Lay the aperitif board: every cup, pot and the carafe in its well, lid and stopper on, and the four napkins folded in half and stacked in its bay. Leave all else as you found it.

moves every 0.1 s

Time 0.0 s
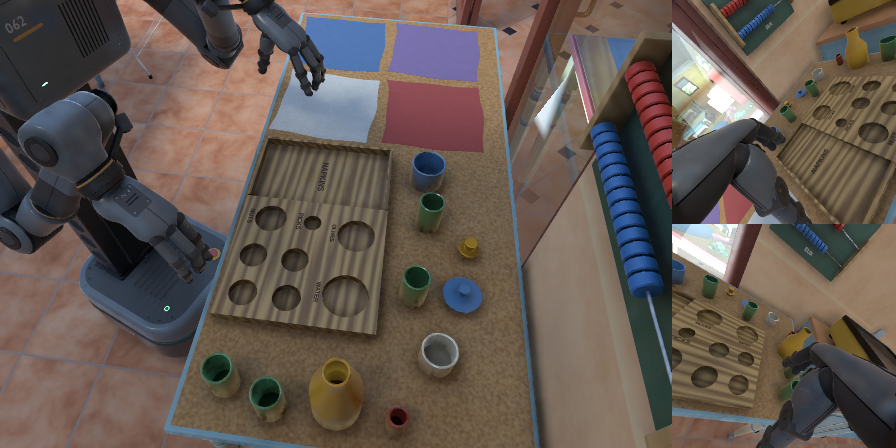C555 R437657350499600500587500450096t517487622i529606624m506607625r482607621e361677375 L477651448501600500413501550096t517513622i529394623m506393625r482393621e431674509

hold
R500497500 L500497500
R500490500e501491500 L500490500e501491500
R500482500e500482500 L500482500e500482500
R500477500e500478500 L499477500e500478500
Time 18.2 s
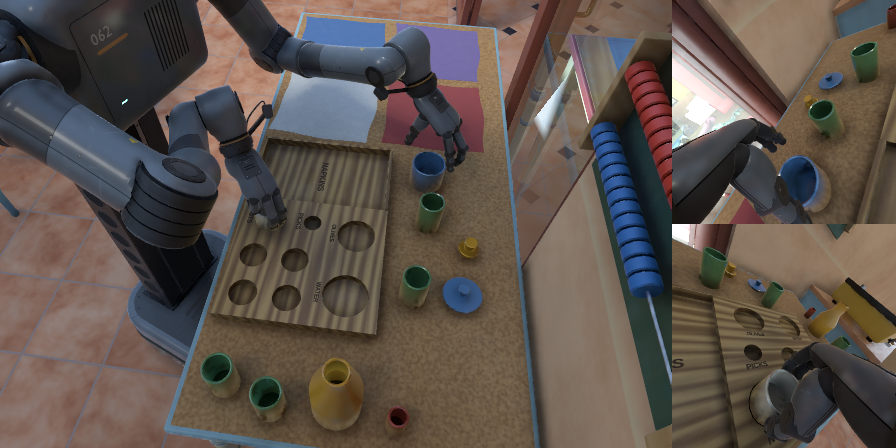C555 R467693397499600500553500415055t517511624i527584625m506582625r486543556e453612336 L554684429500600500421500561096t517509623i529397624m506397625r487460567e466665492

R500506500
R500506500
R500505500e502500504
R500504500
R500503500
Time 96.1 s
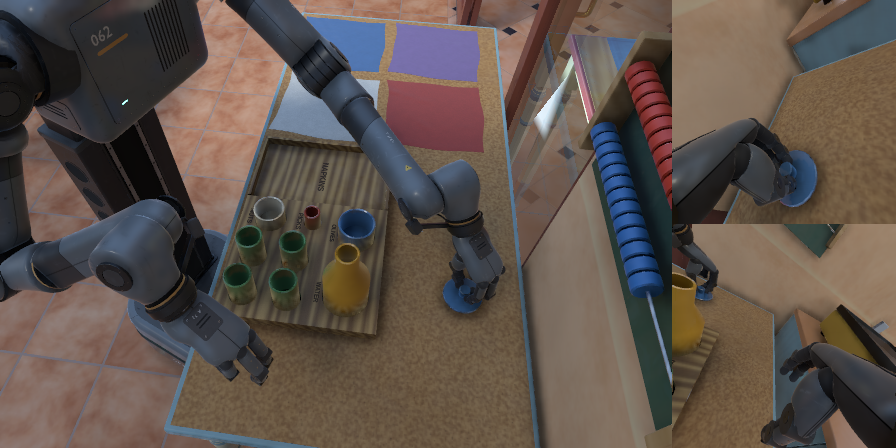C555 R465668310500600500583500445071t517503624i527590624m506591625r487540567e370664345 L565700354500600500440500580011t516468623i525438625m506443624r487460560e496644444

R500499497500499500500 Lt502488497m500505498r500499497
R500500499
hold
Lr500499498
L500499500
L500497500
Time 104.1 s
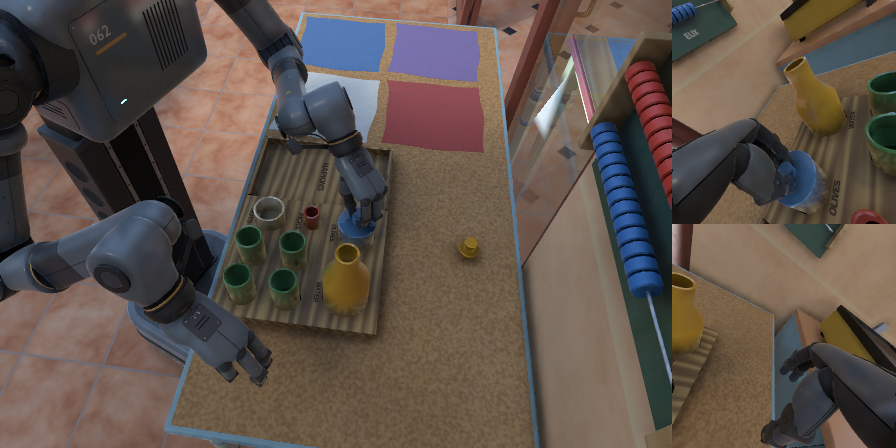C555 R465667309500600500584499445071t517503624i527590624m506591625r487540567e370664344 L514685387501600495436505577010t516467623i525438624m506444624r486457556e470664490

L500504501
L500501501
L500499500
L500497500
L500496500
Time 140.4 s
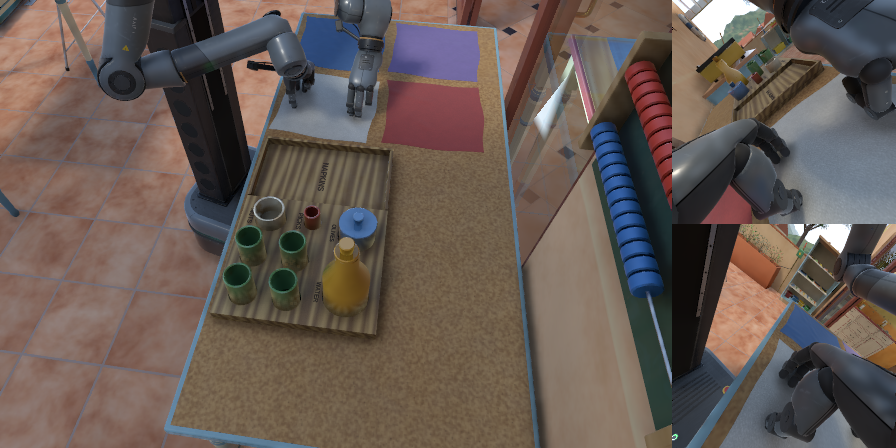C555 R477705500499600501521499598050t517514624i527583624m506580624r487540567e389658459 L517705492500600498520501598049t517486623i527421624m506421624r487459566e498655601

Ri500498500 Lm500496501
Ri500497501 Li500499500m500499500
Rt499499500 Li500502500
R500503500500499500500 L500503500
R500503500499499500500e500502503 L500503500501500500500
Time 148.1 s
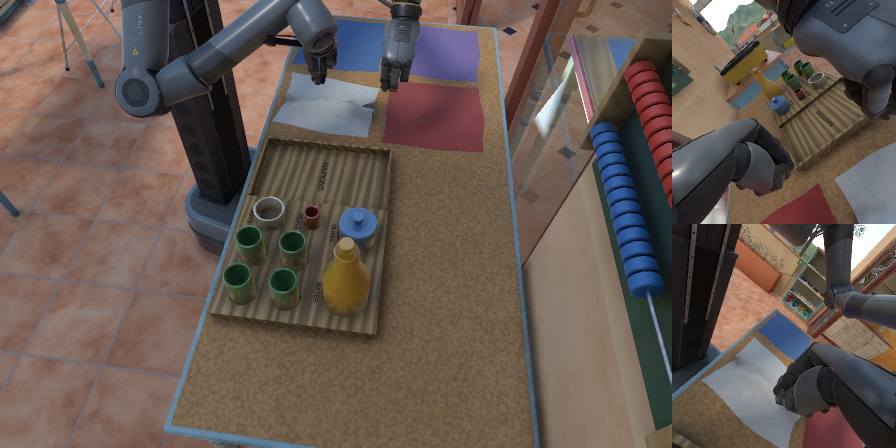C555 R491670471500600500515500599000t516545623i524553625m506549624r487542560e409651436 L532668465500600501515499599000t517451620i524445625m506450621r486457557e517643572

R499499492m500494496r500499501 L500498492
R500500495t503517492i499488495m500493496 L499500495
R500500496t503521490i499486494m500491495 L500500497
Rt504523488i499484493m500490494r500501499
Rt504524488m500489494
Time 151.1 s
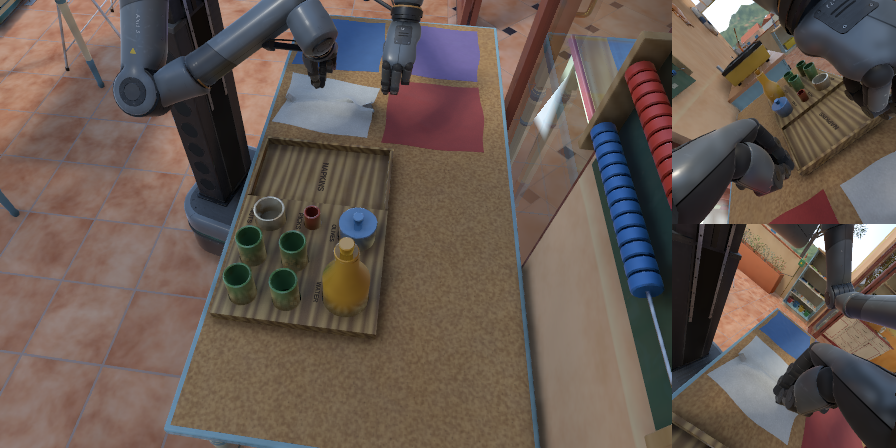C555 R491669468500600500514500599000t517546623i524554626m506549623r487541561e409651435 L532668463500600500514500599000t517451620i524445625m506450621r486457557e517643570

Rt502510496i499491496m500496498
Rt502511495i499490496
Rt503519491i499487494m500492495
Rt503520491i499486494m500491495
Rt504524488i499484493m500489494r500501499
Rt504525487i499483492m500489493
Rt504522489i499484493m500491494r500501498
Rt504521490i499485494m500491495r500500499
Rt504523489i499484493m500490494
Rt504521490i499484494m500491495
Rt503517493i499486495m500493496
Rt502513494i499488495m500495497r500500501
Rt502509496i499491496m500497498
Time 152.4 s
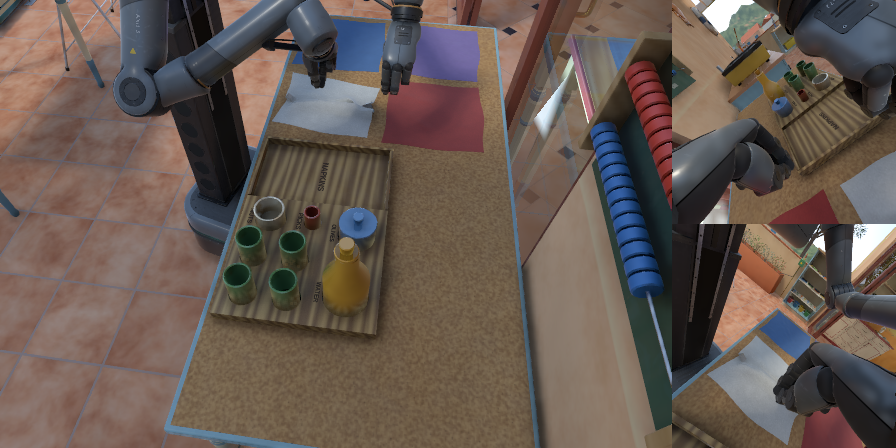C555 R491669468500600500514500599000t517546622i524553626m506548623r487542559e409651435 L532668463500600500514500599000t517451620i524445625m506450621r486457557e517643570

Rt502509496r500499502
Rt503519491i499486494m500492495
Rt504526487i499482492m500489493r500500499
Rt504527486m500488493
Rt504525487m500489493r500501498
Rt504520490i499484493m500491495
Ri499485494
hold
Rt503519491
Rt503518492i499485494m500492496
Rt503517492i499486494m500493496r500500501
Rt502514494i499487495m500494497
Rt502513495i499488496m500495497
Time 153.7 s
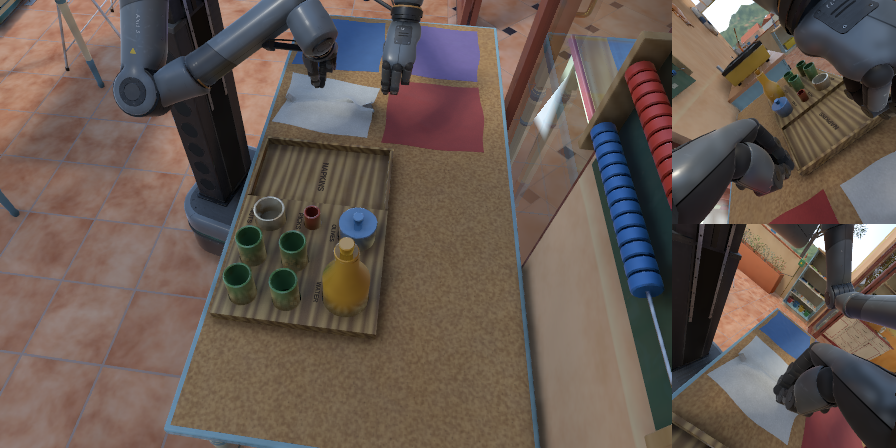C555 R491669468500600500514500599000t517547622i524554625m506548623r487542559e409651435 L532668463500600500514500599000t517451620i524445625m506450621r486457557e517643570

Rt502514494i499488495r500499501
Rt502510496i499490496m500496498
Rt502508496i499491496m500497498r500499501
Rt502511495i499489496m500496497r500500501
Rt503517492i499486495m500493496
Rt504527486i498481492m500488493r500501499
Rt504524488i499483492m500490494r500501498
Rt503519492i499485494m500493496
Rt503516492i499487494m500494496
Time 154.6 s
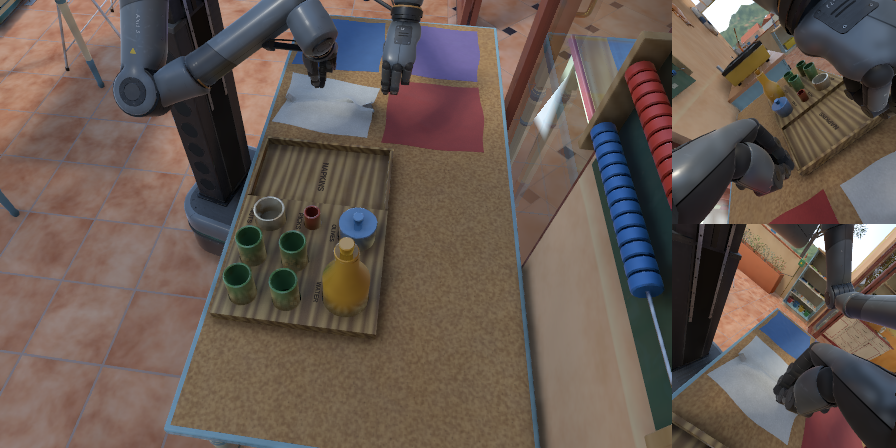C555 R491669468500600500514500599000t517547622i524554625m506547623r487542559e409651435 L532668463500600500514500599000t517451620i524445625m506450621r486457557e517643570

Rt502515494i499487495m500495497
Rt502513494i499488495m500496497r500499501
Rt503517492i499486494m500494496
Rt502515493i499486495m500494497
Rt503519490i499484493m500492495
Rt503518492i499485494m500493496
hold
Rt503520490i499484493m500492495r500501499
Rt502515494i499487495m500494497
Rt502514494r500501500
Rr500500501
Rt502510496i499489496m500496498r500499501
Rr500499501
Rt501509496
Rt501509496i499489496m500497498r500500501
Rt501510496m500496498
Rt502513494i499487495m500495497
Rt502514494m500494497
hold
Rt502515493i499486494r500500499
Rt502513494i499487495m500495497
Rt502514494
Rt502516493i499486494m500494496
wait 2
Rt503518492i499485494m500493496
Rt503519491m500492496r500500499
Rt503517492m500493496
Rt502513494i499487495m500495497
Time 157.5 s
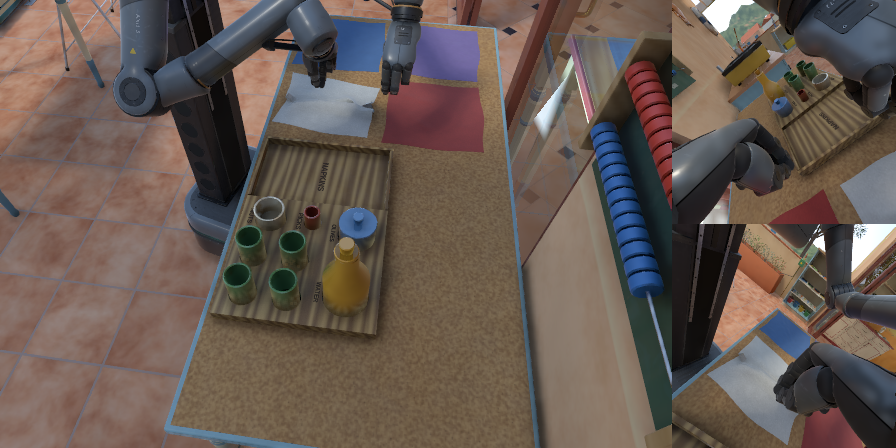C555 R491669468500600500514500599000t517547622i524555626m506548623r487541560e409651435 L532668463500600500514500599000t517451620i524445625m506450621r486457557e517643570

Rt502512494r500500501
Rt502513494
Rt503518492i499484494m500493496
Rt503522489i499482492m500491494r500500499
Rt503519491i499484493m500493495
Rt502515494i499486495m500494497
Rt503518491i499485493m500493496
Rt502515493i499486494m500494497
Rt502511495i499488495m500496498r500500501
Rt503517492i499485494m500493496
hold
hold
Rr500500499
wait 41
R499502502 L499502502
R498503505t502510495i499491496m500499498r500500501 L497504504t504482490i499515493m500505496r500500501
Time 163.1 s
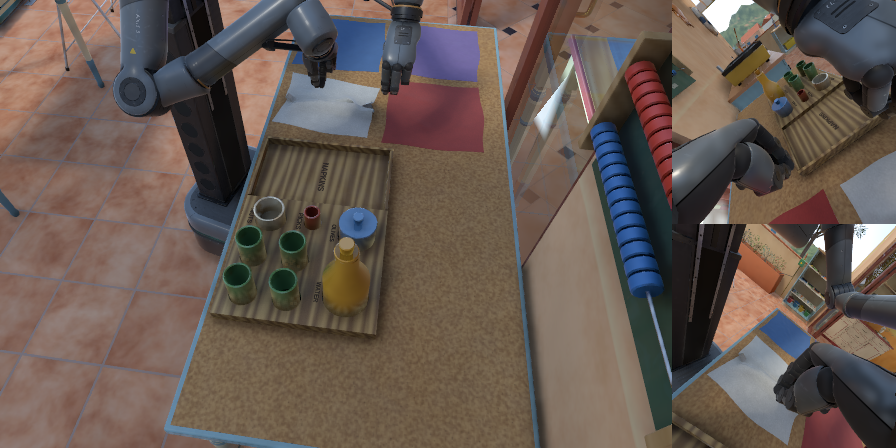C555 R491670468500600500514500599000t517548622i524555626m506548623r487541559e409651435 L532668463500600500514500599000t517451620i524445625m506450621r486457557e517643570

R496506509t500490501i501507500m500515502r500499504 L495506508t501507501i501495500m500489502r500501505
R494509512500501500500t500476502i502518500m500524502r500499506 L494509511500501500500t500530504i502482501m500474504r500502508
R492512516t500469503i502519500m500526502r500500506 L492512515t500532504i502479500m500477503r500501505
R490514520500501500500t499474501i502518499m500519500r500500504 L490515518500501500500t499527502i502481499m500481501r500501505
R489517523500502500500 L488518521500502500500i501490499
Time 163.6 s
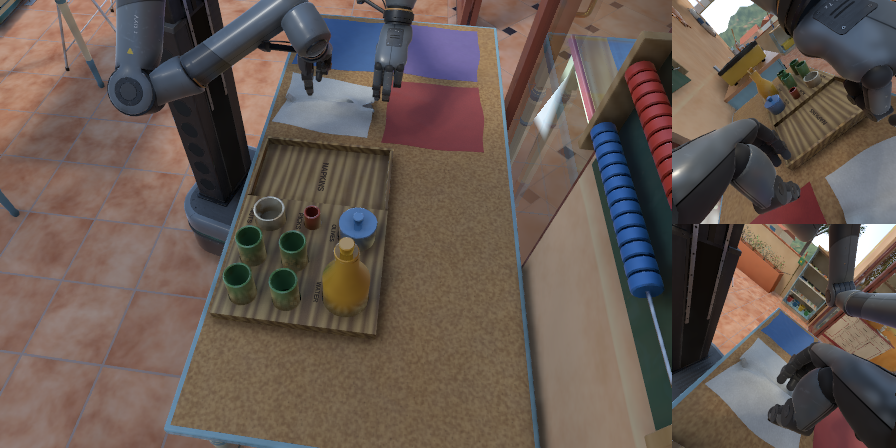C555 R488675475500600500515501599039t517520624i526575625m506576625r487541566e404652438 L528674470500600500515500599040t517481624i526424625m506425624r487459564e514647577

R488518525 L487519522
R488518526500501500500t500498500 L487519523500502500500
R488518525500501500500 L487519522
R489517523500502500500 L488519521500501500500
R489516521e488503513 L489518519500501500500
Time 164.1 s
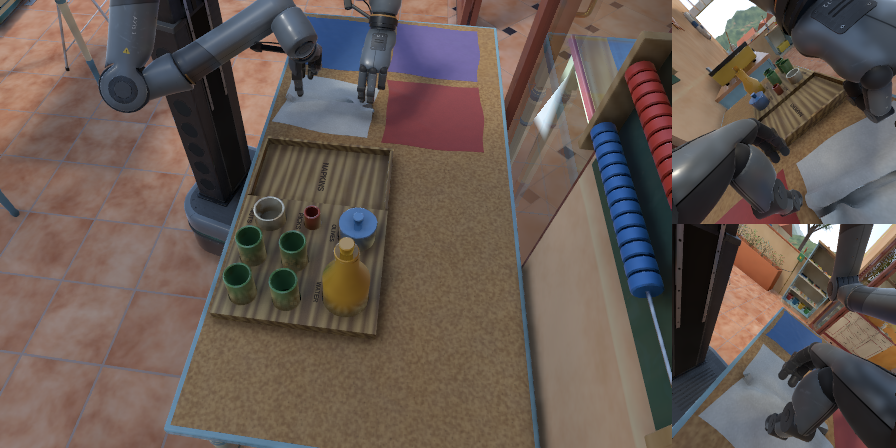C555 R482685489499600499519501598050t516513624i527580625m506580624r487540567e397653443 L522684482501600499518500598050t516486623i527420625m506420624r487460567e508652591

R490516519500501500500 L490518518501502500500
R492517517 L491517515
R494518513500501500500 L493518512500501500500
R495518510 L495518509
R497517507 L496518507
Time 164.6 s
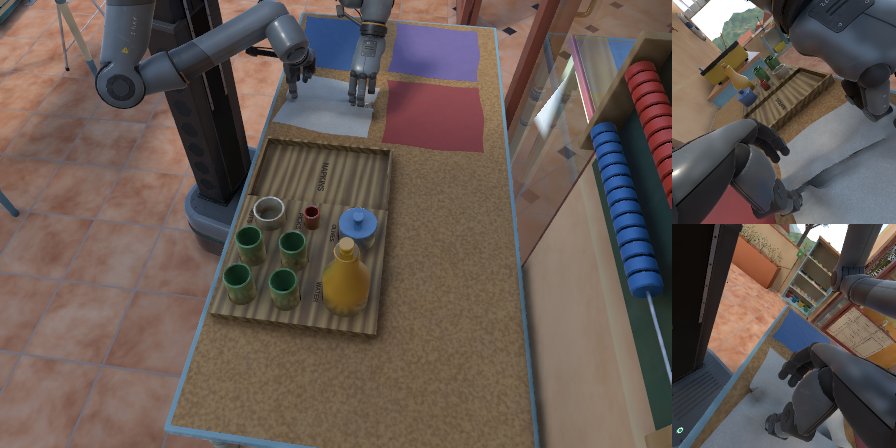C555 R478695497499600499520501598050t517514624i527580625m506580624r487540567e393654448 L518694489501600500520500598050t516486623i527420625m506420624r487460567e503653599

R498516504 L497517505
R498515503 L498516503
R499514502 L500514501
R499512500 L500511501
R499510500 L500510500
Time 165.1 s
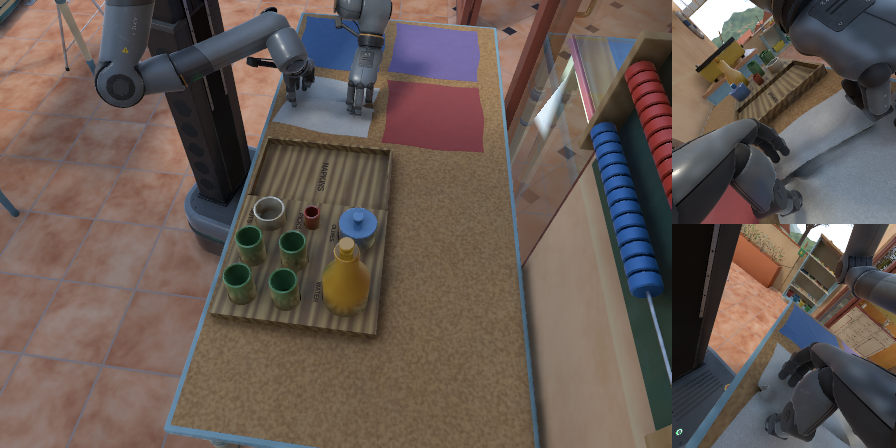C555 R477703498499600499520501598050t517514624i527580625m506580624r487540567e392655449 L517702491501600500520500598050t516486623i527420625m506420624r487460567e500655600

R500508500 L500508500
R500506500 L499506500
R500504500 L499505500
R500503500
hold
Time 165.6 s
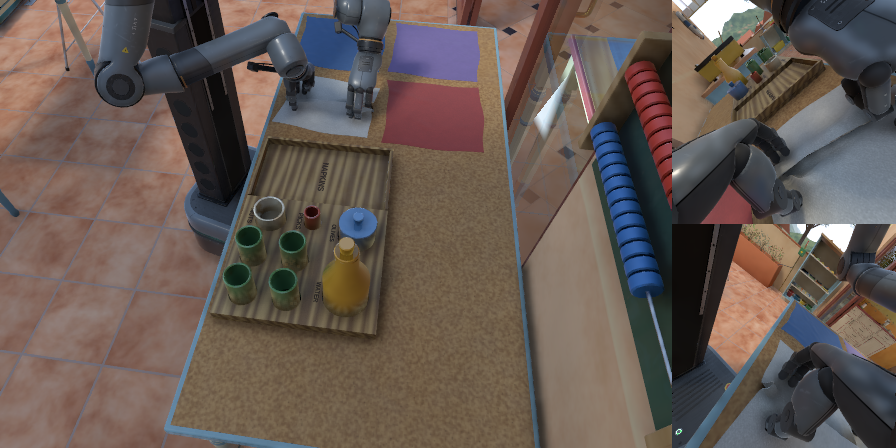C555 R477705499499600499520501598050t517513624i527580624m506580624r487540567e392655449 L517705491501600500520500598049t516486623i527421624m506420624r487460567e499655600

Rm500501501
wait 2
Rt500495500i501506501m500508501 Lt500505500i501493500m500494500
Rt501488499i501514500m500515500 L500503501500501500500t500511500i501486500m500486500
Rt501479499i502521499m500524500 Lt500516500i502478499m500479500
R500504501501500500500t500482499i502524498m500527498 Lt501517500i502475498m500474499
Rt500491500i502519497m500525498 Li502480497m500478499
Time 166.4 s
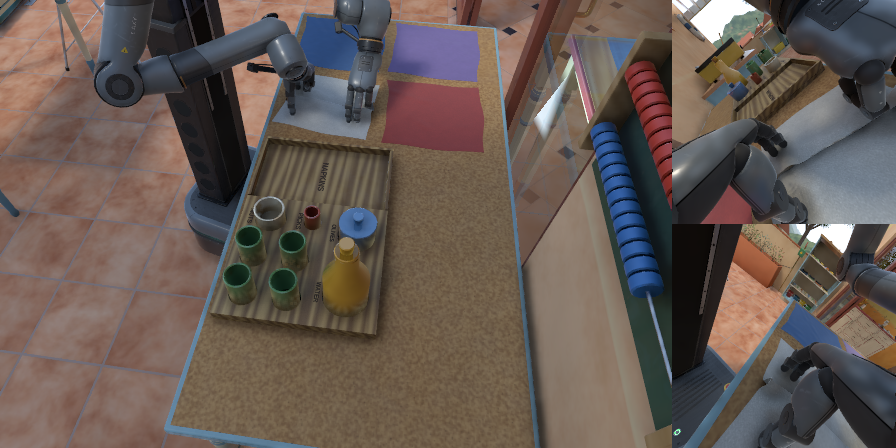C555 R477706498500600500520500598080t517497623i528597625m506592624r487540567e391654449 L517705491501600499521501598077t516499624i528404624m506407624r487460567e499655600

Ri500503500m500521498 Li500497500m500481498
Ri499495501m500505499 Lt500502500i499505502m500491498
Rt500503501i499493502m500496502 L500502500500500500500t500499500i499507502m500499500
Rt500510502i499493502m500489503r500500498 Lt500492501i499507502m500509502r500500499
Rt500517503i499491503m500487503r500500497 L501502501t500484502i499508502m500514503r500500497
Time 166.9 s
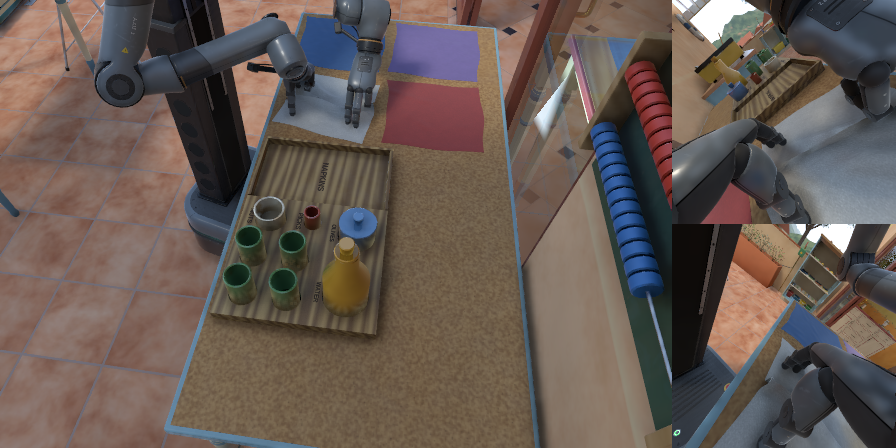C555 R477706499500600500520500598096t517493624i529602624m506611624r487540567e392655449 L516705490501600499521501598096t517506624i529398625m506387623r487460567e499655600

Rt500521502i499490502m500486502r500500497 Lt501474503i499512503m500517503
Rt501518502r500500497 Lt501470501i499516503m500517502r500500497
Rm500492501r500500497 Lt501476500i499511502r500500497
Rt501508500i500498500m500496500r500500497 Lt501486498i500505500m500505500r500500497
Rt501503500i500501500m500499500r500500497 Lt501498498i500500498m500498499r500500497
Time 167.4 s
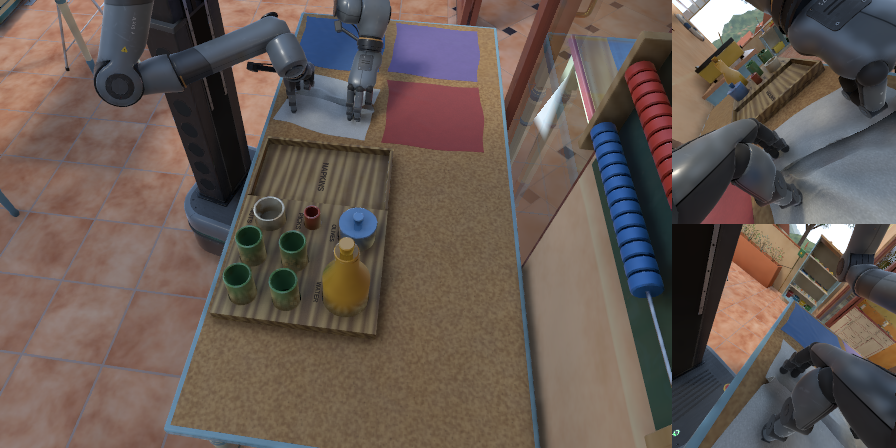C555 R477705499500600500520500598075t516505626i528593626m506600625r487540562e391655449 L517704491501600499521501598056t516483626i527412628m506409626r487459562e500655600

Rt501500499i500503499m500501500r500500497 Lt501503498i500498498m500496499r500500497
R500503499t501497499i500503499r500501498 Lt501506498m500496499
R500498499t501496499i500504499m500501500 L500498500t501502499i500502499m500500499r500499498
R499492499i500502499r500501501e498500502 L500492500i500504499m500502500
R500484499t500490499i500505499m500500499r500499508 L500483500t500509500i500498499r500501506
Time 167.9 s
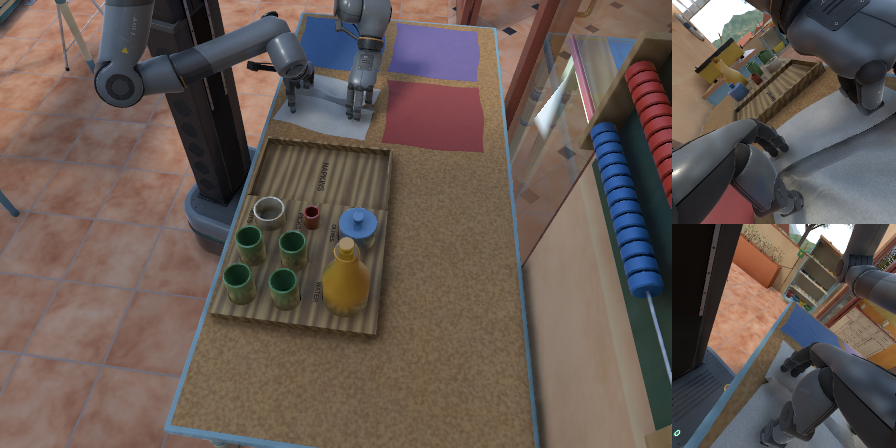C555 R477705498499600500520500598081t517502624i528596625m506601625r487541558e391655450 L517704491501600499521501598061t517487624i527413625m506407625r487459558e500655600

R500480500 L500479500t500515500i501491500m500496500r500501506
R500486500 L500487500t500519500i501487500m500489500r500501506
Rr500500502 L501496500r500500504
Li500495500
Li500498500
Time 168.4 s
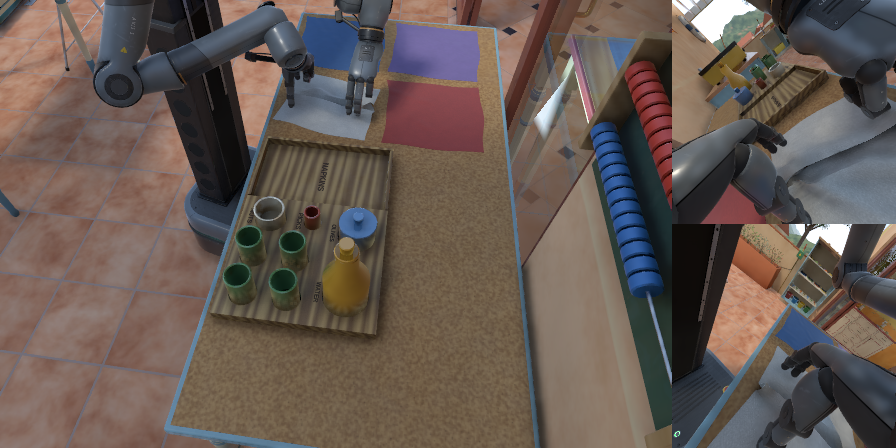C555 R477698498499600500520500598092t517493624i529601625m506601624r487540567e391654449 L517698491501600499521501598091t517507624i528400625m506399625r487460566e501654601

R500500500t500503500i500497500m500496500 Lt500497500i500502500m500502500
R501500498t500508500i499491500m500491500 Lt500491500i499509500m500508500
R503500495t500512500i499488500m500487500 L500500501500499500500t500488500i499508499m500511500
R505500490500499500500t500511500i499488500m500487501 L501500502t500489500m500511500
R507500485t500511500i499488500m500488500 L501499503t500489500i499506499m500512500
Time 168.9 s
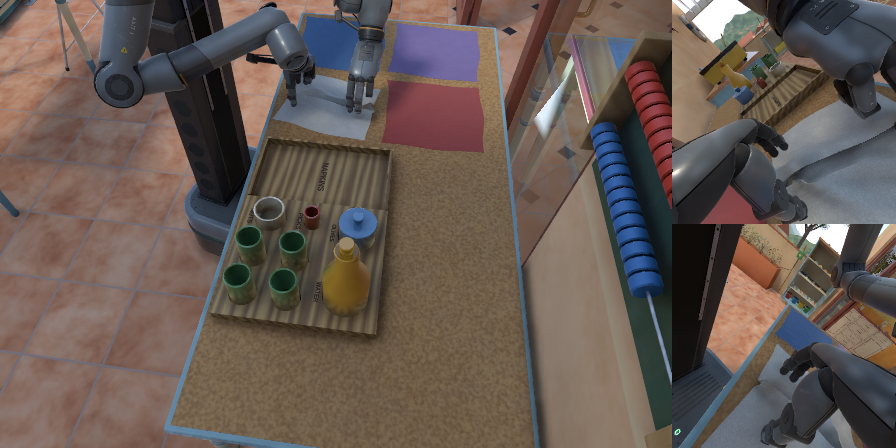C555 R478698496500600500519500598067t517504624i527588625m506588624r487540567e392654448 L517697491501600499520501598070t517496624i528409625m506410625r487460566e501654601

R510499479500498500500t500511500i499488500m500488500 L501499504500499500500t500488500i499510500m500512500
R513499475500497500500t500510500i499488500m500488500 L501500506501498500500t500489500i499511500m500512500
R515499472499497500500t500509500i499488500m500488500 L502499511501497501500t500490500i499511500m500512500e494501508
R519500472499497500500t500509500i499488500m500488500 L504498515501496501500t500491500i499512500m500513500
R525500478t500510500i499488500m500488500e525503494 L504498515500497500500t500491500i499512500m500513500
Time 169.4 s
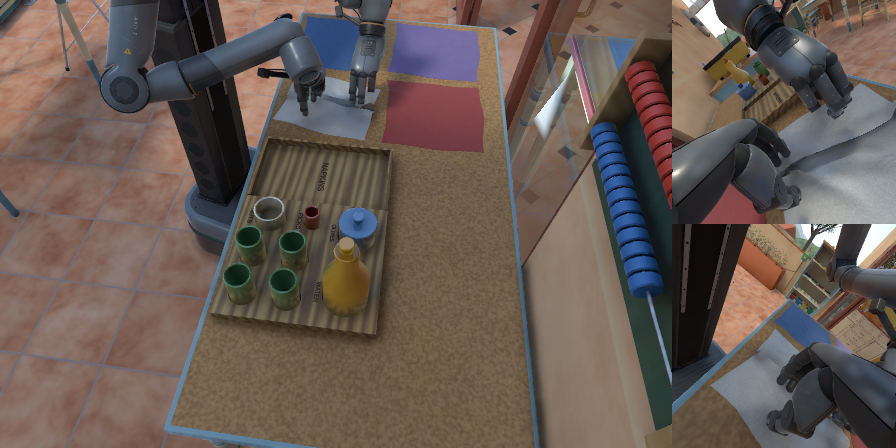C555 R485698483500600500515500599033t517519624i525568625m506569625r487540567e399653441 L518697496500600500516500599036t517480624i526425625m506429625r487460566e499654605

R531500484t500511500i499489500m500489500e530506497 L503500513500498500500t500490500i499513500m500513500
R534500489t500512500i499494500m500494500e533505497 L501500508t500489500i499513500m500506500
R535500491t500504499m500499499e534503498 Lt500490499i499507499m500505499
R533501491t501510497i499493498m500493498r500500499e532502499 Lt500495499i500505499
R530502492t500502500i500498500m500498500r500501500 L500501500t500500499m500501499
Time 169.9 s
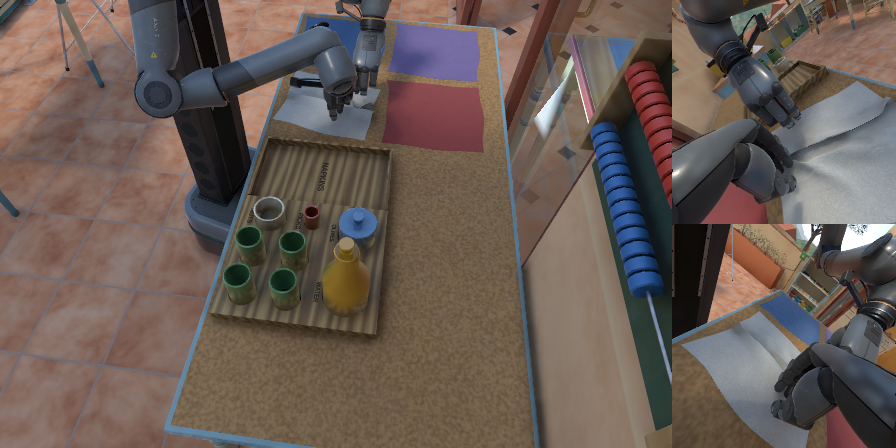C555 R502698476499600500514500599010t517532623i525558625m506559624r487540567e417655440 L519696500500600500514500599008t517466624i525441625m506441625r487460566e498653608

R525503494t500502501r500500501 L501503504t501493498i500506499m500504498r500500499
R520506495t500500501r500500501 L501506507t500500501i500501500m500501500r500500501
R512509497t501512496i500495498m500495498r500500498 L500509506t500497499i500502499m500502499r500499500
R506510499t500502500i500501500m500501500r500500499 L500511504t501484494i499508497m500508497r500499498
R502508499 L500510502t500498499i500499500m500500501r500500499
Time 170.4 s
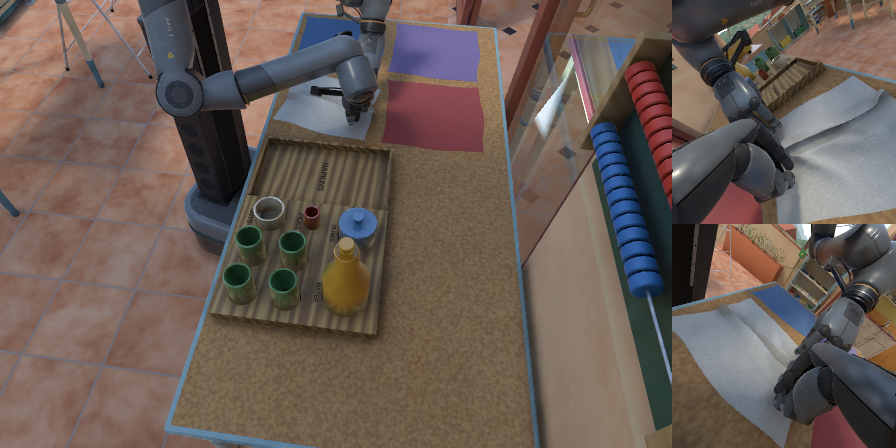C555 R513702474499600500514500599000t517541622i524554624m506554623r487540566e426655440 L519700502500600500514500599000t517459621i524447623m506446622r487459566e496653610

R501506499m500503501r500500501 L500507501t501492497i500503499m500503499r500500499
R500506500 L500506500t502483493i499509497m500506497r500500497
R500507500t500499500 L500507500t500506502i500497501m500496501r500500501
R499506500 L500507500t500508503
R499505500 L500505500m500495502
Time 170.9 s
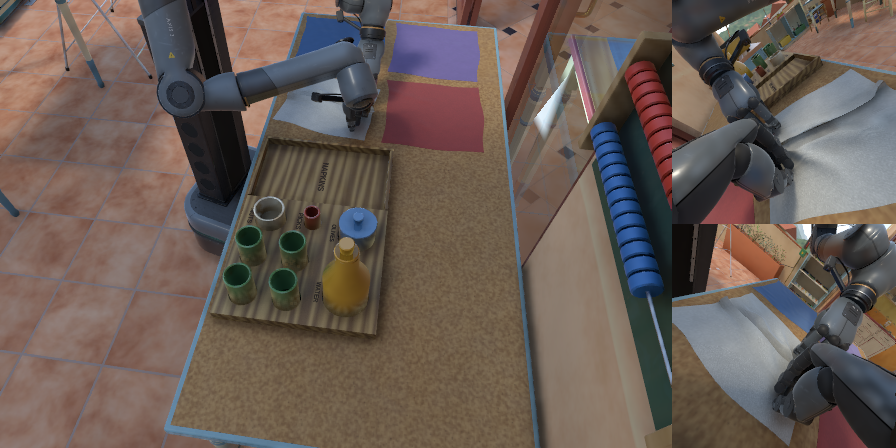C555 R513705473500600500515500599004t517537624i524557625m506557624r487540567e426656441 L519704502500600500514500599000t517460622i524444624m506445623r487459566e496653610

R499505500 L499504500
R500506500 L499504500
hold
hold
Li500499501
R499506499 L500503502
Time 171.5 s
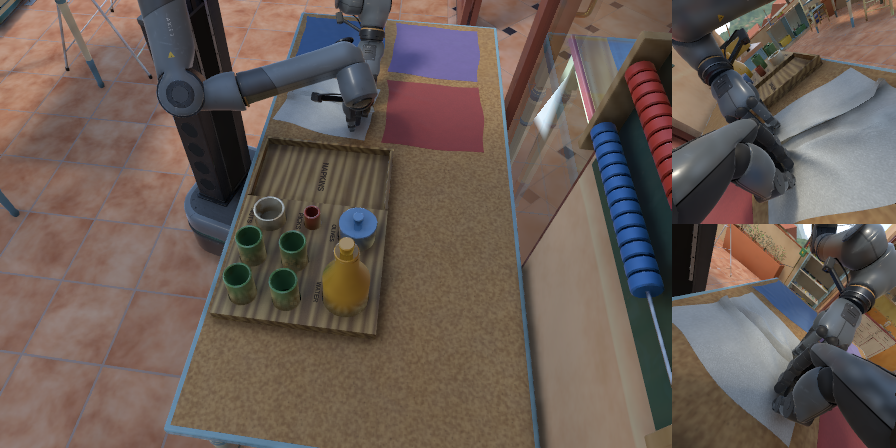C555 R513705473500600500514500599004t517536624i524557625m506557624r487540567e426656441 L519705502501600499514500599004t517463623i524444624m506443624r487459566e496653610

R499506498t500501500i500501500 L500504504t500500501
L501504506
R499506497i500501500 L501504508
R499506497 L501504509
R499506496 L501505510i500504499
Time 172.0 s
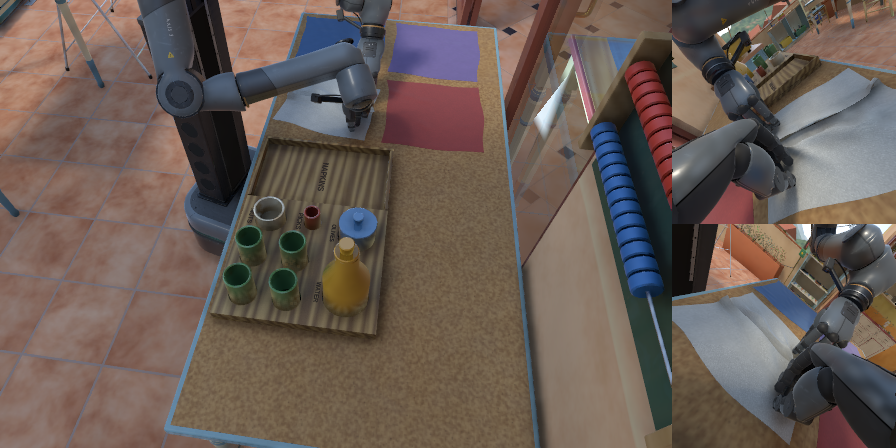C555 R513705473500600500514500599004t517538623i525559625m506557624r487540567e426656441 L520704505500600499514501599007t517463624i525438626m506443624r487459566e495653612

R499506495i500499500 L501505510i499506498
R499506495t500498501 L501505511i499508497
R499506495i500498500 L502505510t500500499i499509497
R499507495i500497499 L502505509
R499507494t499497500i500496499 L502504507i500506498
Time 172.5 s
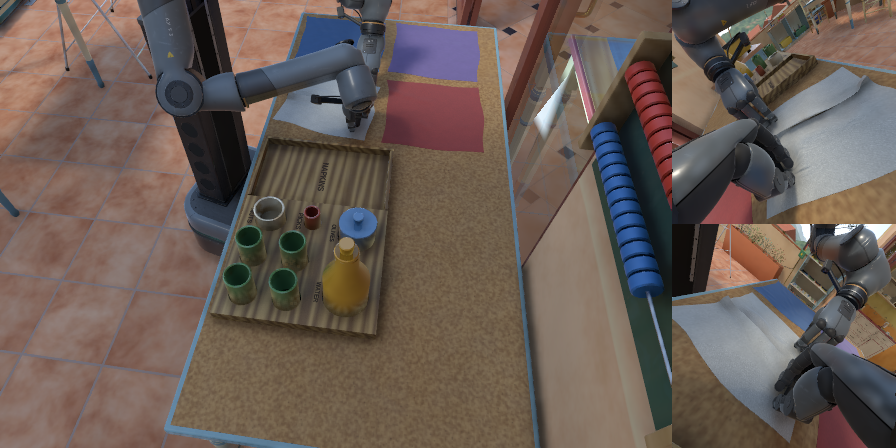C555 R513705472500600501514499599004t517538624i525560625m506557624r487540567e426655441 L520705509500600499514501599003t517462623i524442625m506443624r487459566e494651615

L502504506t500502500
Ri500494499 Lt500502501
L501503502t500499500i500501500m500501500
Ri499493498 Lt501493498i500501499m500504498r500500498
Rt500501500i499492498 Lt501488496i500504499m500507497r500500497
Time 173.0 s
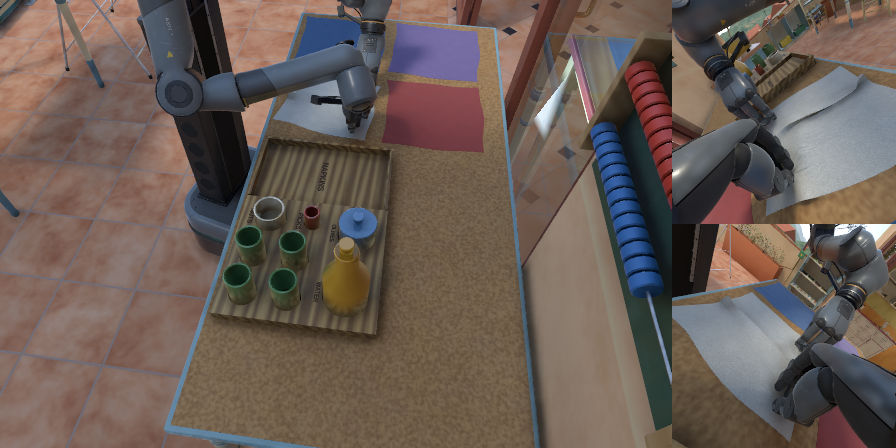C555 R513705472500600501514499599007t516535624i525561626m506557624r487540567e426655440 L520705510500600499514501599000t517460622i524445623m506444624r487459566e494651616

Lt501491497i500504499m500505498
R499507495i499491497 Lt501496498i500503499r500500497
Ri499491497 Lt500499499i500502499m500501500r500500497
Lt500501501i500501500m500499501
Ri499490496 Lt500502501r500500497
